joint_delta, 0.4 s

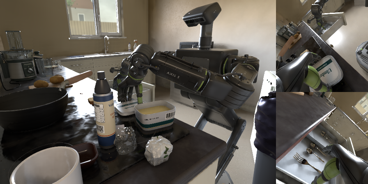R joints 71 86 -72 131 -120 115 -52, 320 -448 102, 0 0 -100, 1 -100 0, 96, tips 15 -13 123, 21 106 124, 4 106 125, -12 107 122, -29 104 102. L joints 85 19 -64 73 102 -86 -43, 510 11 193, 1 3 -100, 12 99 3, 90, tips 15 7 124, 21 -98 126, 4 -98 125, -12 -98 122, -28 -95 107. Torso joints 295. Camera 856 514 445, -56 -77 -31, -80 60 -2

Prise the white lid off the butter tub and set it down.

Rt500500500i500501500m500501499r500501500l500500500 L495502499504497503499485t501457499i499522501m500512500r500507501l501500500
